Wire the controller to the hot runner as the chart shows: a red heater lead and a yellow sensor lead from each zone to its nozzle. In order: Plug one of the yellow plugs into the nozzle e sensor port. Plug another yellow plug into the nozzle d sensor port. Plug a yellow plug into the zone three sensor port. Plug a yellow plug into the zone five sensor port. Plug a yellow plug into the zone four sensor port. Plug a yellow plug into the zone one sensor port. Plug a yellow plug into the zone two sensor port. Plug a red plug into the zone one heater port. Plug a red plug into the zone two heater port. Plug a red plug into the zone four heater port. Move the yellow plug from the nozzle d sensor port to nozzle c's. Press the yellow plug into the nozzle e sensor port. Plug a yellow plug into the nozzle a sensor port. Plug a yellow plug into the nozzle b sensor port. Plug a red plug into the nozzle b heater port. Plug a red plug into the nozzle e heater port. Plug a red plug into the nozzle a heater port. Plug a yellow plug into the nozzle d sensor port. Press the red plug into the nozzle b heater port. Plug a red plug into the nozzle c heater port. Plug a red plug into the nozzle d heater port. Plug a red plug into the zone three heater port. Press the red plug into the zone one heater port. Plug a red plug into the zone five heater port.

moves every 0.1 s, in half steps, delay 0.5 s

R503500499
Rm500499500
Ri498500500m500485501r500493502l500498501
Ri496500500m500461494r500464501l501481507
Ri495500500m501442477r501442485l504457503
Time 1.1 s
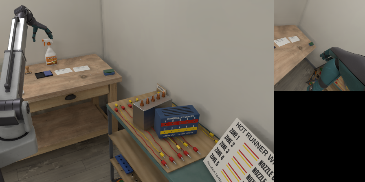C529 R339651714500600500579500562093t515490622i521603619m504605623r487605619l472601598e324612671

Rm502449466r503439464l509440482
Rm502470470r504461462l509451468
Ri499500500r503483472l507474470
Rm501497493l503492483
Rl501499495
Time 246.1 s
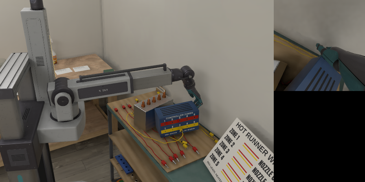C529 R582715602469595491590532530000t564596580i523590609m505593616r486587611l453572595e549660588

R471494511498502496500i501492500
R471494511498502496500i501491500r501498499
R472496510498500496500
R472498510499500497500
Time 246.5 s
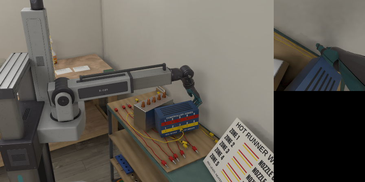C529 R582715604470595490588532535000t564596580i522591609m505593616r486588611l453573595e548660590

R473498508499500497500i501492500r500498500
R474498506497502498500i501492500
R474498506497502498500l513481495
R476498503499502497500r499499500
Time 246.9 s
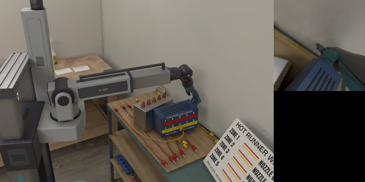C529 R580715607471595488586532540000t564596580i523590610m505593616r487587610l452572595e547660591

R479498498499506497500
hold
Rr500501501l512482495
hold
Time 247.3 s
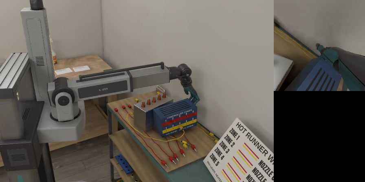C529 R578715609471595486584532545000t564596580i523589610m505593616r487586610l453572595e546660593

Ri500494499
hold
R485502494i499494499
R486504495l511482496
R489506495i499495500
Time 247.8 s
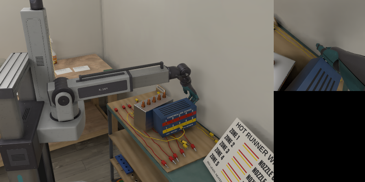C529 R578715610472595485583532546000t564596580i524588610m505593616r486587611l455572595e546660594

R489510495i499496500
R489512498l510484496
R489514498i499498500
R492512494i499499500l509484497
R492512494i499500500l509484497
R490512493i499500500l509485497
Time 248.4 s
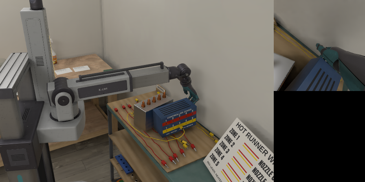C529 R578715610472595485583531546000t564596580i524586609m505593616r486587611l456570595e546660594

R490510493i499500500
R490510493i499500500
R489510495l507483496
R487508494
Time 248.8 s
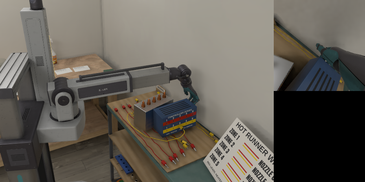C529 R579718611473595484583532546000t564596580i524585609m505593616r486587611l458571595e547662595

R487508494i501500500
R487508494
R486508495
R486510495
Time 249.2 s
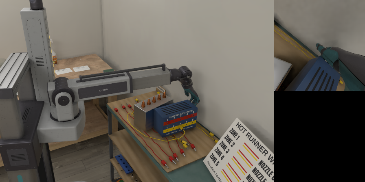C529 R581720612472595485583532546000t564596580i523587610m505593616r486587611l460574596e549664596

R488510497
Ri500501500
R486508495l506484497
hold
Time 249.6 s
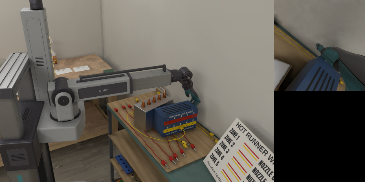C529 R582721612473595485583531546000t564596580i523588610m505593616r486587611l460575596e549665596

Rl506485498
hold
hold
Rl506485498
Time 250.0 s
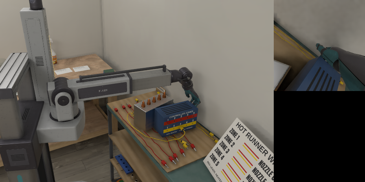C529 R582722612473595484583531545000t564596580i523588610m505593616r486587611l460573595e550666596

Rl507485498
Rl506486498
R489506498
R491506499
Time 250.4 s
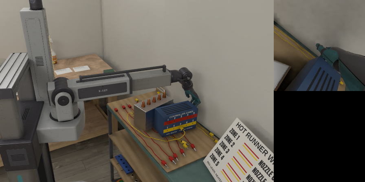C529 R582722612473595484584531545000t564596580i523589610m505593616r486587611l460573596e550666596

R493506500l506486499
R496506499l505487499
R496506499l505489499
R496504502
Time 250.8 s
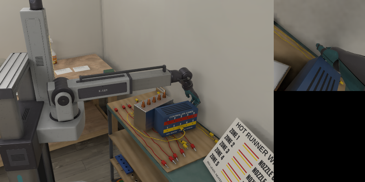C529 R582722612473595484584531545000t564596580i523589610m505593616r486587611l462574596e550666596

R498504503
R501504503l504492499
R502502504l503494499
R502502504l503496499
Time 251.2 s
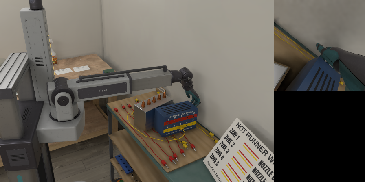C529 R583723612473595485584531544000t564596580i523589610m505593616r486587611l463571596e551667597

Rl502498499
Rl502500500
Rl501501500
Rl502502500
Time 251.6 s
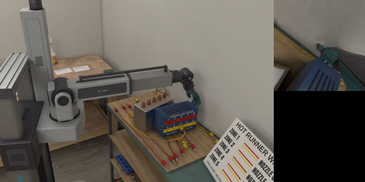C529 R584723613472595485584531544000t564596580i523589610m505593616r486587611l465568596e552667597

Rl502503500
Rl502504500
R499500497l501504500
R495500497l498507500
R492500494l497505500
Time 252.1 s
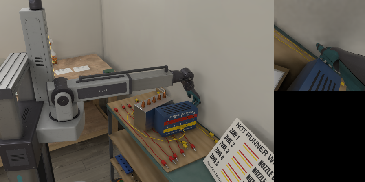C529 R584723613472595486585531543000t564596580i523589610m505593616r486587611l468567596e553667598

R492502494
R492502494
R492502494
R491502492
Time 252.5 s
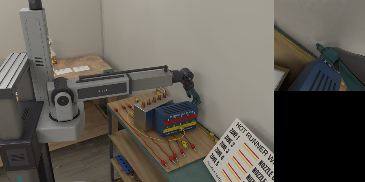C529 R584723613472595486585531543000t564596580i523589610m505593616r486587611l470571596e552667598

R491502492
R490500493
R488498492i500499500r500499499l500495500
R488494492l500493500
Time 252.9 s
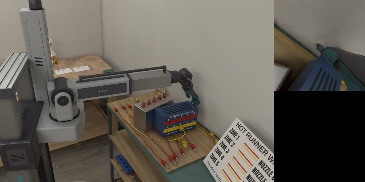C529 R582724613472595486585531543000t564596580i523589610m505593616r486587611l467577596e550668597

R488490492i500497500r500497499
R488488492i500496500r500496500l500491500
R487488491i500495500r501495500l500489500
R485486490i500494500r501494500l500488500
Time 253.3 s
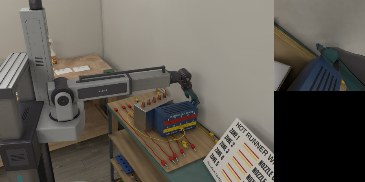C529 R581724612473595486585531544000t564596580i523590610m505593616r486588611l467581596e549668596

R484486492l501487500
R484484492i500493500m500498500r500493500l501486500
R484484492i500492500l501485499
R484488492m500497500r501493500l501485499
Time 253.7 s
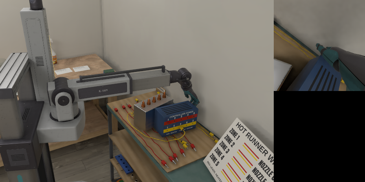C529 R580723612472595485584531544000t564596580i523592610m505594616r486590610l467582596e548666596

R487492491i500492500r501493500l501484498
Ri500492499r501492500
Ri500492499l500484498
Ri500492499l500484498
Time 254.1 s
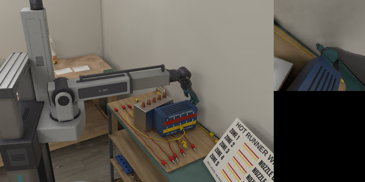C529 R579720611472595486584532544000t564596580i523592610m505594616r486590611l467581596e547665595

Rr500493499l500484498
Rm499499501l500484497
Ri500493500l500484497
R486498493m500501500
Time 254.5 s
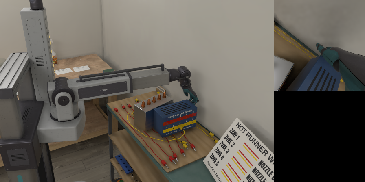C529 R579719611472595486584532545000t564596580i524590610m505593616r486588611l467579596e547664595

R483496496500502500500i500494500r501495499l501484497
R482496498500500500500
R480498501499500497500
R479498503499498497500i500495500r501496500
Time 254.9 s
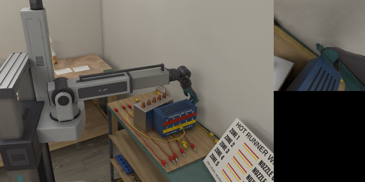C529 R579719611472595485584531545000t564596580i523588609m505591616r486586611l466578596e547664595

R477498501500498500500
R478496500500500500500i501495500r501497500l501485497
R477496501501500498500
R477498501501498498500r501497500
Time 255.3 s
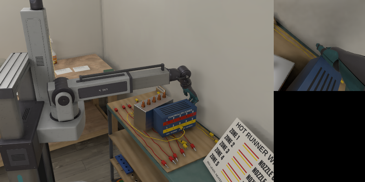C529 R579719612472595485582532547000t564596580i523588610m505592616r486585610l465576596e547663596

R477498501500498500500l504485498
R480498501498500499500
Ri502495500r501498500
Rl505485497
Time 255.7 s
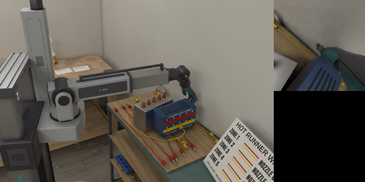C529 R577719613473595483580532550000t564596580i522588610m505592616r486586610l464576596e546663597

R486498493501504498500
Rl505485497
Rr500499500
hold
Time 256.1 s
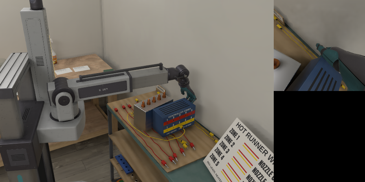C529 R576719615474595483578532554000t564596580i523588610m505592616r486586611l462575596e545663598

R487500494
R489502495
R491504496
R491508496i500496499r500500501
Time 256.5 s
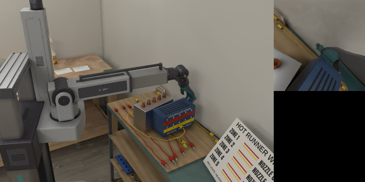C529 R576719615474595483578531554000t564596580i524588610m505592616r487586611l463576596e544663598

R493510496
R493512496i500498500r500501500l504487498
R492512497
R491512496i499501501l504490499
R492514497l504491499
R492514497501504503500i499502500l504492500
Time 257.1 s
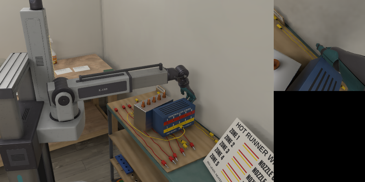C529 R576720616475595483578531554000t564596580i524586609m505592616r487585611l464574596e545664598

R492512497i500502500l504491500
R490502493l504487499
R490502493
R494504498r499500500
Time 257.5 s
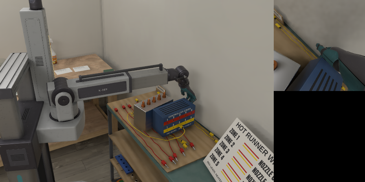C529 R577721616476595482578530554000t564596580i524585609m505592616r487586611l464571595e545665599

R496504499l504486498
R498502499l503487498
R497502501
R499502502l503490498
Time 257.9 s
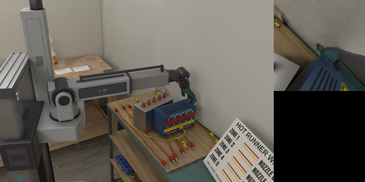C529 R577723616474595482578531554000t564596580i523589610m505592616r487587611l465577597e547667599

R501502503
R502502501l503493498
R503500502l502495499
R505498503l502497499
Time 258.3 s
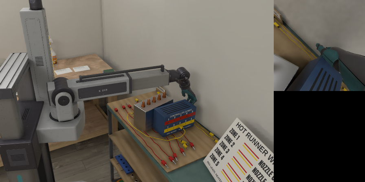C529 R578724617474595482578531554000t564596580i523588610m505592616r486587611l466574597e548667600

R505498503
Rl501499500
Rl501505501
Rl499508501
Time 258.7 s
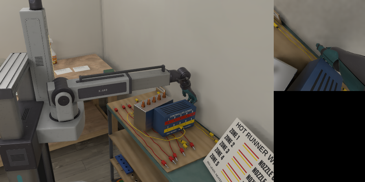C529 R579724618474595482578531553000t564596580i523588610m505592616r486587611l468570596e549668600

Rl498508501
hold
hold
Rl499501500
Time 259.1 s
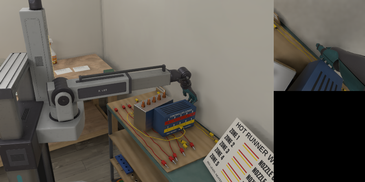C529 R580724619474595483579531553000t564596580i523588610m505592616r486587611l469567595e550668601

R501498498
R501478498
R501452498
R499430497
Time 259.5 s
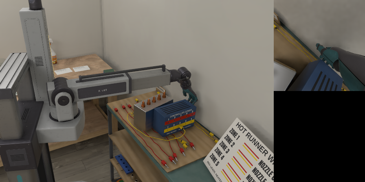C529 R580724618474595483579531553000t564596580i523588610m505592616r486587611l468575596e550668601

R498420496
R498436492501500498500
R500462486503502495500
R508482467506502492500
R520492446508502488500
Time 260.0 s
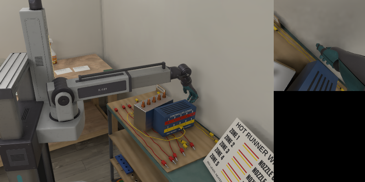C529 R580717618474595483579531553000t564596580i523588610m505592616r486587611l467576596e550664601

R533498426509504487500
R542500410509504487500
R547500406509504487500
R549498410507504486500
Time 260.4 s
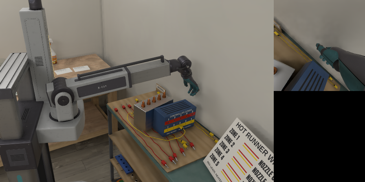C529 R580705616477596485580528553000t564596580i523588610m505592616r486587611l467576596e548652599

R548502419508504484500
R544510428508504484500
R541520436508504484500
R543530437508504484500
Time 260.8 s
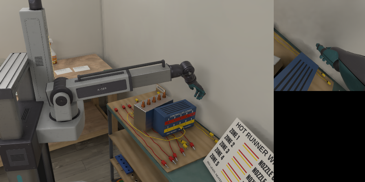C529 R588704600486599492584516552000t564596580i523588610m505592616r486587611l467576596e548653584

R542538439508504484500
R539544442508504484500
R533538452506502487500
R524530465506502492500
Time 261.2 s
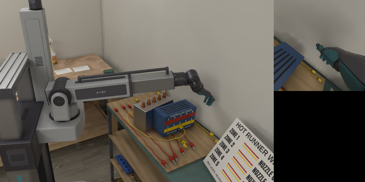C529 R598706583498600498586503550000t564596580i523588610m505592616r486587611l467576596e552656567

R512516482503502495500
hold
hold
hold
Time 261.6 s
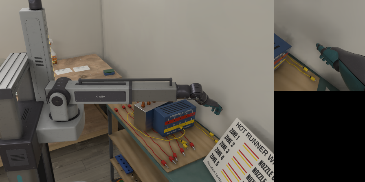C529 R607714570509599505587490548000t564596580i523588610m505592616r486587611l467576596e555666553

Rt505494503i499502502m500498500
Rt512471519i497507507m500486499r501491500l500498500
Rt501440536i495512509m500467492r502473495l503485499
Rt468417539i493512506m501453481r504455481l508470493
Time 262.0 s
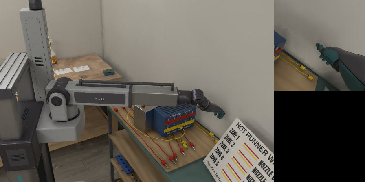C529 R610717567512599507587486547000t564596580i523588610m505592616r486587611l467576596e556671548

Rt446424525i495505503m501460477r504456471l512463482
Rt451454509i497503500m502477479r503474477l508472479
Rt471475498m501492489l508485482
Rt490489497m501497493r501496492l506497493
R503500499t495494497i500499500m500498497l503498495
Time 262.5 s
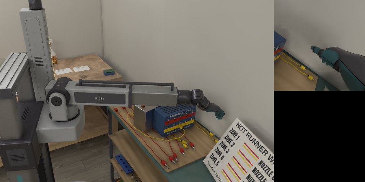C529 R609717567512599507587486547002t574570598i521596617m505577615r487576610l468572596e556671548

R505506496t497501498i500496501
R509514494t498507499i500493502
R514522490499500502500t500510500i500491502
R518528488t500511501l501500500
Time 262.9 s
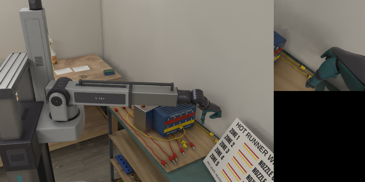C529 R609717567512599507587486547059t520497624i516603619m506538590r490534584l479534576e556671548

R519532489499500502500t500511500i500495501
R519534489499500502500t500511500i500496501
R519532489499500502500t500509500i500494502
R518532491499500502500t500507500i500492501
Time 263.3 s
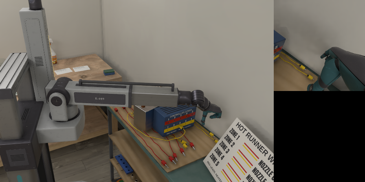C529 R610719566512599507587486547059t515494622i516599620m506536587r491532578l481532571e557672548

R517534492499500502500t500505500i500490501
R514534493499500502500t500504500i500489501
R516532494t500504500i500489500
R517534497t500504500i500489500
